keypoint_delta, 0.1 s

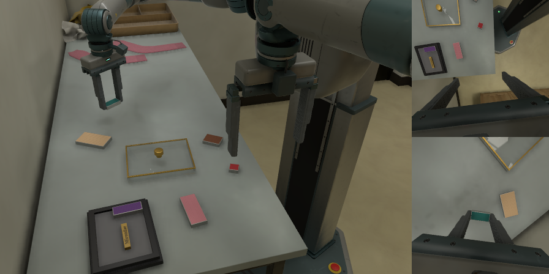R -306 577 1015, 1 100 0, -65 0 -76, 55. L 118 404 557, 0 100 0, 95 0 31, 128. Base. Camera 1465, 0 58 82, 100 0 0

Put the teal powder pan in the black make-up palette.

R512496446501500494502501506 L500500500 B500500500
